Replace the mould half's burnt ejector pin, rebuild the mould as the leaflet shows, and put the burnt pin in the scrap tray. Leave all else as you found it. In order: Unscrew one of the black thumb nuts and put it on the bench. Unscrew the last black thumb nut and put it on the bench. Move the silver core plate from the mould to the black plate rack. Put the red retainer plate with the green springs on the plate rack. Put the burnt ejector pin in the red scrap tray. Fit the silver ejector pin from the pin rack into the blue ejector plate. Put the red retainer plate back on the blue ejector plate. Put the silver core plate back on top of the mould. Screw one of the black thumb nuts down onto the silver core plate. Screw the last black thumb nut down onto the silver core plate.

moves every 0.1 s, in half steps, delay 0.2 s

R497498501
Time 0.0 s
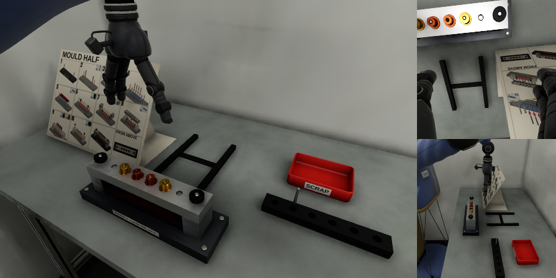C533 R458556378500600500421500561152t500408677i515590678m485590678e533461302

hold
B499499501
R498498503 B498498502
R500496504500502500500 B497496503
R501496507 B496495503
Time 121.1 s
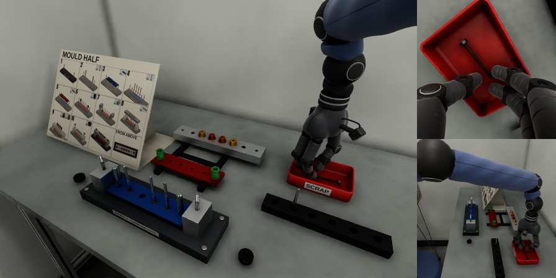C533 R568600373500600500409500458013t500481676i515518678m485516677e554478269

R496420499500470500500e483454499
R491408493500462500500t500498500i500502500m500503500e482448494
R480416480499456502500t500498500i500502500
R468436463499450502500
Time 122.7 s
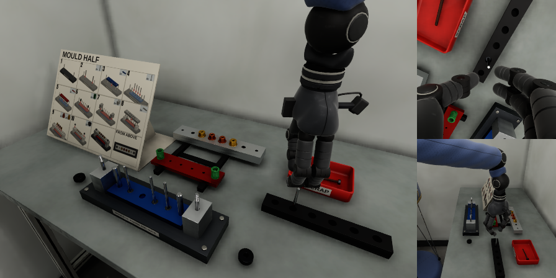C533 R543576341500600501494501400022t500477676i515522678m485522678e556461237

R498512499t500501500i500499500m500499500
R500528497t500505499i500496499m500496499
R501540496t500502500i500498500m500498500
R502540494t500506498i500495499m500495499
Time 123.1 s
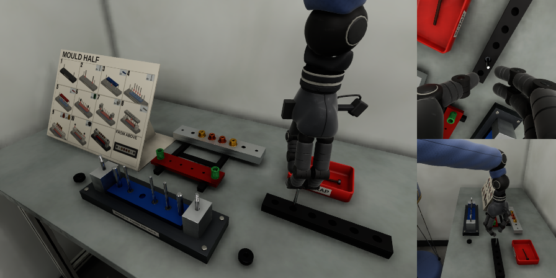C533 R543578341500600500494500400021t500477676i515521678m485521678e556462237

R501534496t500499500i500501500m500500501
R500522497
R498510499t500497501m500502500
Rm500501500
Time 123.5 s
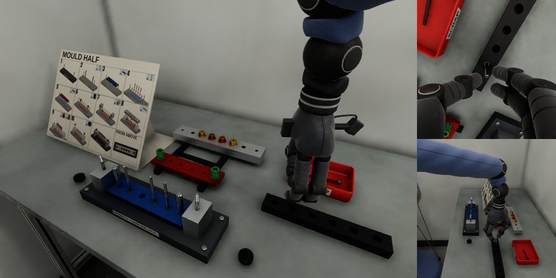C533 R544587340499600500494500400015t500481675i515518677m485518678e558466238

hold
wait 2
R496498499t500503501i500497501m500496500
Rt500504501i500496501m500495500
Rt500505500i500496500m500495500
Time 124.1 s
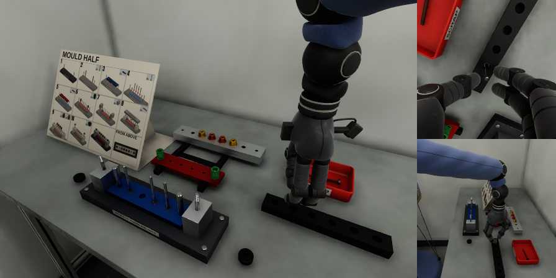C533 R544588340499600500494500400018t500479676i515520678m485520678e558467238

Rt500506500i500494500m500495500
Rt500506500i500494500m500495500
Rt500505500i500495500m500494500
Rt500506500i500494500m500494500
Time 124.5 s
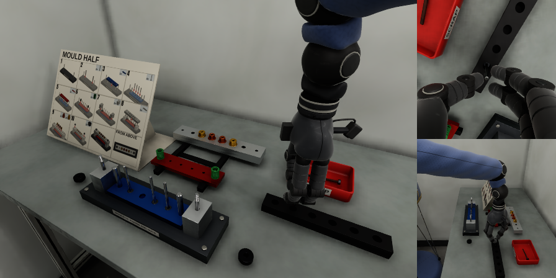C533 R543588340499600500494500400008t500484677i515516678m485514678e558467238

Rt500502499i500498499m500499499
Rt500504498i500496498m500498498
Rm500499499
R498494499t500504499i500496499m500498500
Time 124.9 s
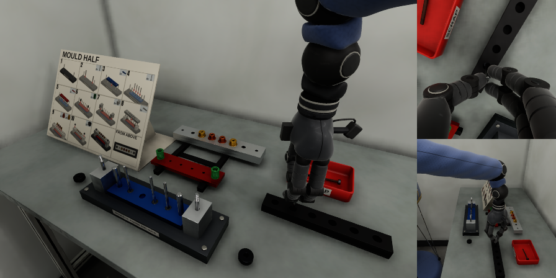C533 R544588340499600500494500400000t500489677i515511679m485509678e558467238

R498488499e496494502
R498480499
R497476500
R497472500
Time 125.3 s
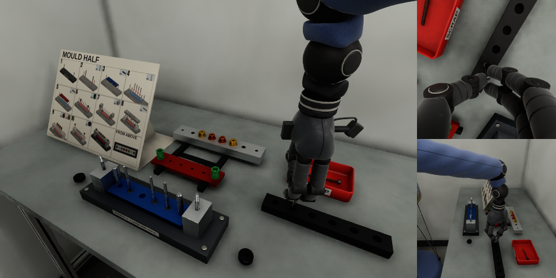C533 R544587340500600500494500400000t500491676i515511678m485507677e558466238

R497462500
R496452499
R496456499
R496466499
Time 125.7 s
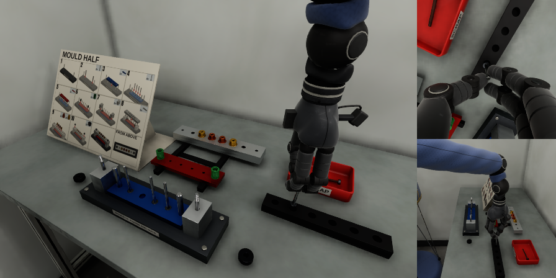C533 R544580340499600501494501400000t500491677i515511679m485507677e557464236

R497480500
hold
hold
hold
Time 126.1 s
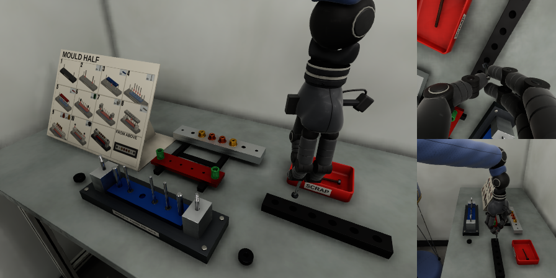C533 R544575340499600500494500400000t500491677i515511679m485507677e556461235

R480494500498500499500
R457490499497500498500e492486517
R433484501495500496500e486478527
R415478502495500496500e483476535
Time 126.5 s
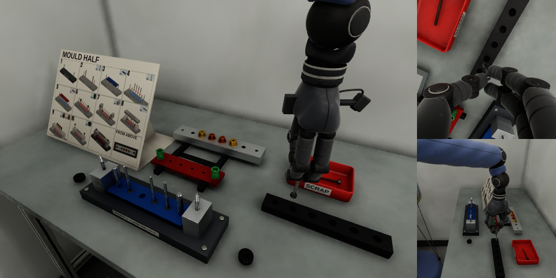C533 R541575340500600500494500400000t500491677i515511679m485507677e556461236

R403478508494500498500e480478545
R398482514e478480554
R393488520496500499500e476480560
R393490523e473480563
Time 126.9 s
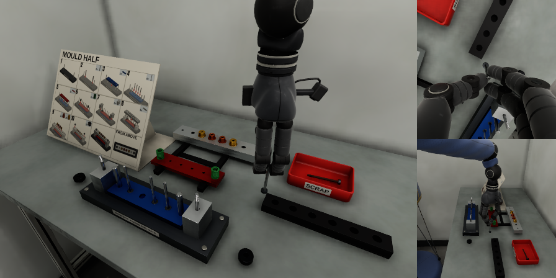C533 R523571342502600496494497400000t500491677i515511679m485507677e552455243

R395494527e472486565
R395494530e471490566
R396498533e469492569
R394500534e466494572
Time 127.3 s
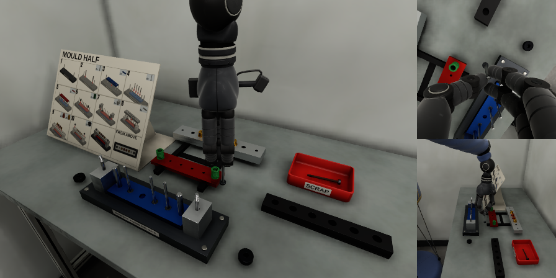C533 R502570347504600495494495400000t500491677i515511679m485507677e545450257

R396502533e464496571
R399502528
R410502518
R424504504
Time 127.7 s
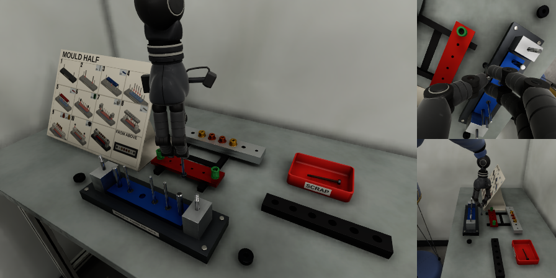C533 R480570354504600495494495400000t500491677i515511679m485507677e537447273

R438508482
R447514466e497506510
R465518467e503508505
R479518476t500502499i500495498e508512503
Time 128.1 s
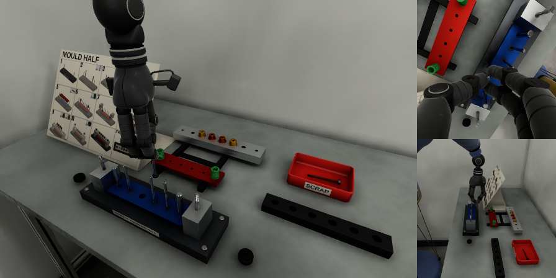C533 R465572353503600495494495400000t500491677i515511679m485507677e531447283

R490512487
hold
hold
hold
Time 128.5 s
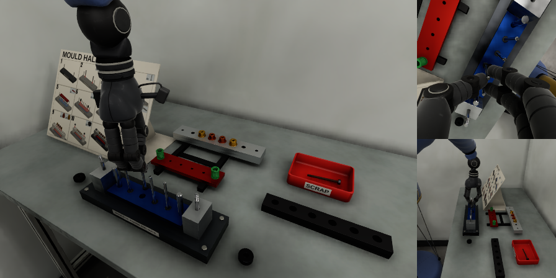C533 R461576349503600495494495400000t500491677i515510678m485507677e531448284

R493500492
R490506487
R488508486
R487506487
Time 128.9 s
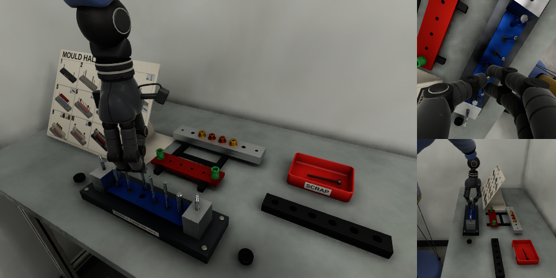C533 R461576348503600495494495400000t500491677i515510678m485507677e531448284

R492502491
hold
hold
hold
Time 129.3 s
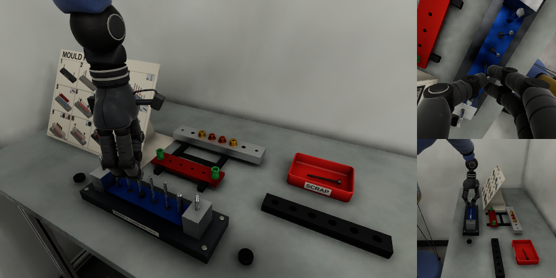C533 R459578346503600495494495400000t500491677i515510678m485507677e532449285

R496500499
R496502499
R497504500
R497504500
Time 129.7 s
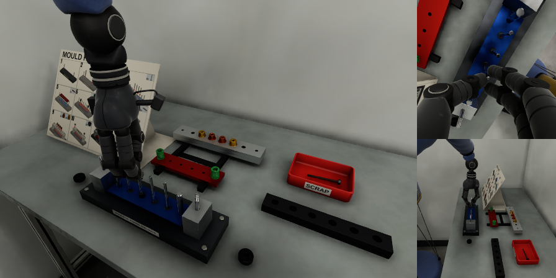C533 R459578346503600495494495400000t500491677i515510678m485507677e532449285

R496502499
R496502499
R496502499
R496504499
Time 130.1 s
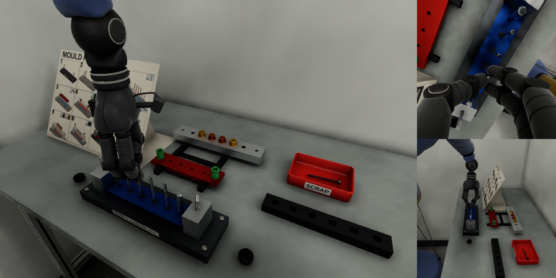C533 R459579346503600495494495400000t500491677i515510678m485507677e532450285

hold
R498502499
hold
R498500499
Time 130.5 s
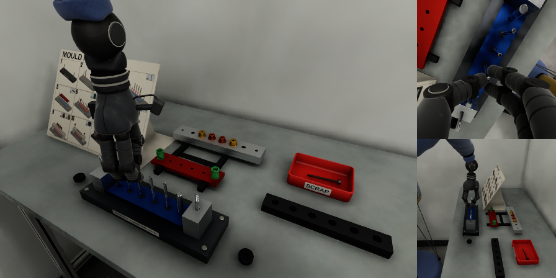C533 R459580346503600495494495400000t500491677i515510678m485507677e532450286

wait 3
Rt500501500i500498499
Rt500501500i500499500
R498496499500498500500t500498500i500502500m500502500
R498494499t500497500i500503500m500503500
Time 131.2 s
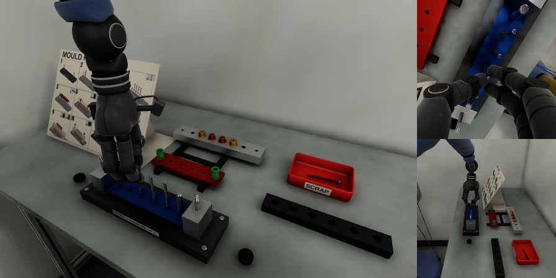C533 R459581346503600495494495400000t500490677i515510678m485507677e532451286

R497480500t500496500i500504500m500505500
R497466500502500501500t500501500i500499500m500501500
R497454500504502501500t500493500i500507500m500508501e503478470
R502454504504504501500t500484500i500514500m500516501e505480468
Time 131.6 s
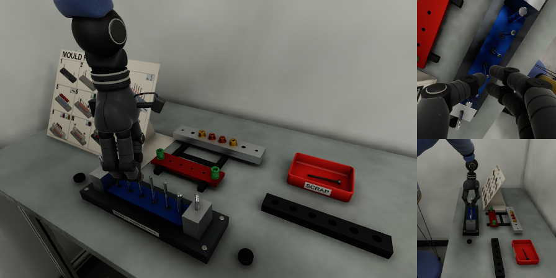C533 R459578346502600495495495400002t500487677i515514679m485510677e532450285

R511466519504512501500t500476500i500523500m500524501e506492479
R524484537502520501500t500473500i500526500m500527500e512508491
R541496558502530501500t500479500i500520500m500522500e512518501
R553506569504536501500i500512499e512524507
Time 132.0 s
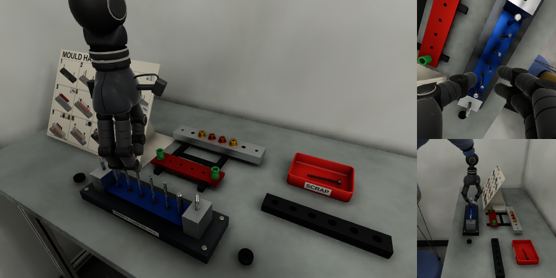C533 R461570349501600498489498401037t500469677i515530679m485528679e533446280

R558516576504536501500e512530514
R559526574503532500500e510534523
R557534567501524498500e506538528
R552536561501518498500e505534527
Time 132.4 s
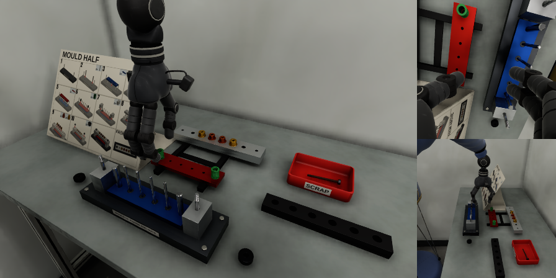C533 R473573364499600499465499406069t500453677i515545678m485545678e534450281

R537528544504512498500
R521518529504506498500
R506506512
R500500503501502498500
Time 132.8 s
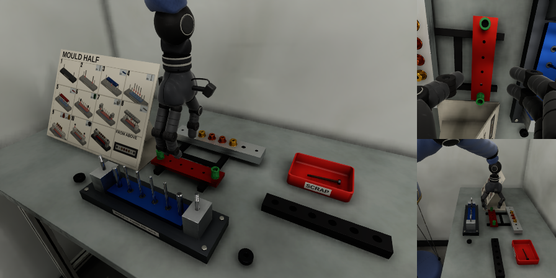C533 R483580376499600500454499411070t500453677i515546678m485545678e535456287

R496498499
hold
R497502500t500503500i500497500m500497500
R497514500t500506499i500496500m500496499
